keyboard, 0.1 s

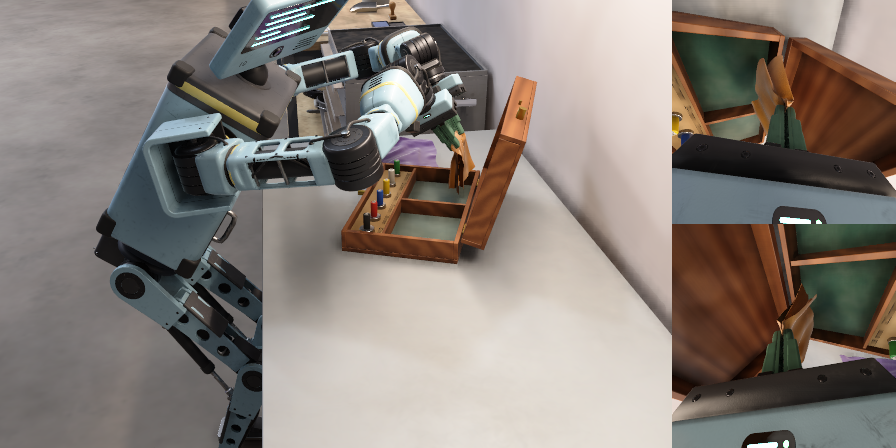R 241 621 1553, 57 81 14, -81 53 24, 2. L 264 622 1634, 41 81 -42, 81 -53 -24, 2. Base. Camera 794, -2 47 88, 100 4 0

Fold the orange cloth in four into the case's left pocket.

R> f5 w1 x2 L> f6 x2
